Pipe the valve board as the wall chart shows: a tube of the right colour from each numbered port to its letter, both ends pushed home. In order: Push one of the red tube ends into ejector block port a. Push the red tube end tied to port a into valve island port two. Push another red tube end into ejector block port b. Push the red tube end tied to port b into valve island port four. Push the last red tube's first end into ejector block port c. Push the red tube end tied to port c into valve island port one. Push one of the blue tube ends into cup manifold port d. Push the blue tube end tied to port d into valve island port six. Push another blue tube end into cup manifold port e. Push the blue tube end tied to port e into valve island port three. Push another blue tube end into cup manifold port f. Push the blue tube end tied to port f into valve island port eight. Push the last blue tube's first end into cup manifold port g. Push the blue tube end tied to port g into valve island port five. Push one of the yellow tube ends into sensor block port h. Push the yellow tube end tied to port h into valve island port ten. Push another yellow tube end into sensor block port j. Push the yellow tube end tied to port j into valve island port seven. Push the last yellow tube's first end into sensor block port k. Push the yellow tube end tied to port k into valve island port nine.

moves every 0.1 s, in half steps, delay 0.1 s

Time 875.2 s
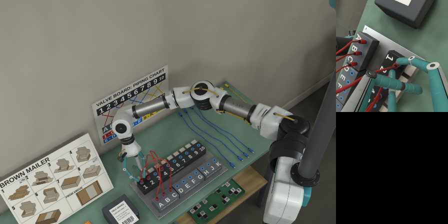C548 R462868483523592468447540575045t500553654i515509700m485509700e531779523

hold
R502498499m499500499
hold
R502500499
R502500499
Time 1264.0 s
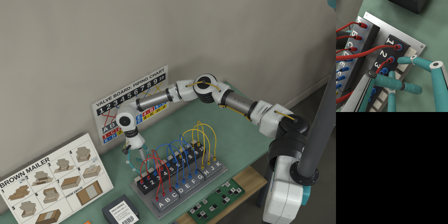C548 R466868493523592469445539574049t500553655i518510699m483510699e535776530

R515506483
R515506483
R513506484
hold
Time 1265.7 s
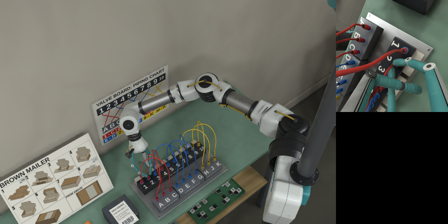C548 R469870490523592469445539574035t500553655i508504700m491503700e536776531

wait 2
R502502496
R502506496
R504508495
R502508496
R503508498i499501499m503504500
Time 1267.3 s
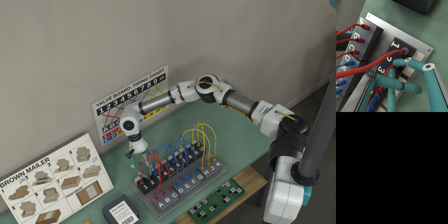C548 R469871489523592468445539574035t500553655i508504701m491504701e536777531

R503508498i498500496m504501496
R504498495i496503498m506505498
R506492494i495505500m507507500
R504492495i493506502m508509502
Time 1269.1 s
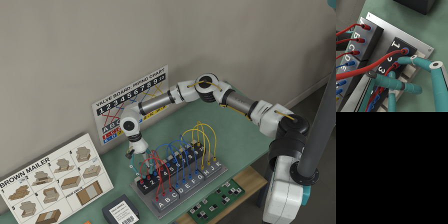C548 R470871489523592469445539574050t500553655i518510700m483510699e536777532

R481470525503502501500
R468450543506504506500
R463436553513504508500e496462498
R464416565518506512500e503438505
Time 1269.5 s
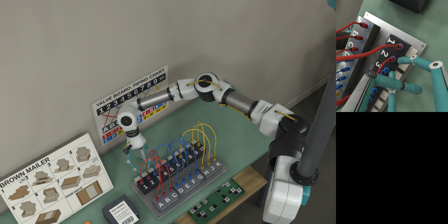C548 R466866494522593470445537575049t500553655i518510700m483510699e536775531

R472400569524510515500e514424514
R487392567525518517500
R503392558525522517500
R513400549523526513500
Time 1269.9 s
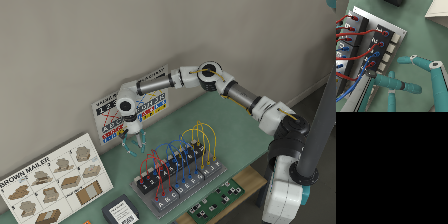C548 R461848508510598483450520584049t500553655i518510700m483510699e540760536

R519410540520526508500
R519424533516524506500
R519434526512520504500
R515446519509516503500
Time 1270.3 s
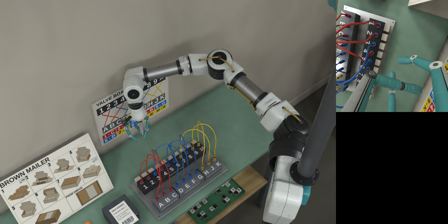C548 R463836515504600491460510591049t500553655i518510700m483510699e546752539

R513458513507512503500
R509474506
R506486501503504501500
R502494499
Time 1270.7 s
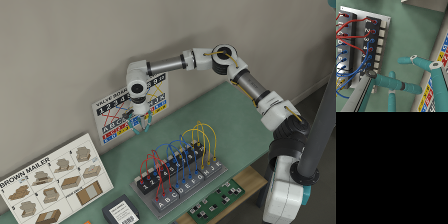C548 R465829518502600495466506594049t500553655i518510700m483510699e550747541

hold
hold
hold
hold
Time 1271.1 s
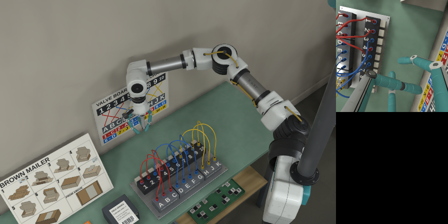C548 R465829518502600495467505594049t500553655i518510700m483510699e550747541

hold
hold
hold
hold
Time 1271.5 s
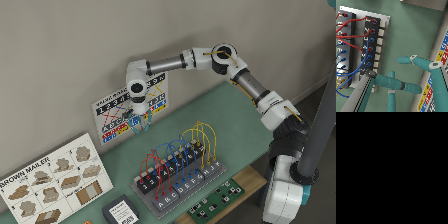C548 R465829518502600495467505594049t500553655i518510700m483510699e550747541

hold
hold
hold
hold
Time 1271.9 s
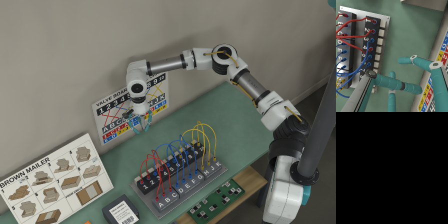C548 R465829518502600495467505594049t500553655i518510700m483510699e550747541

done
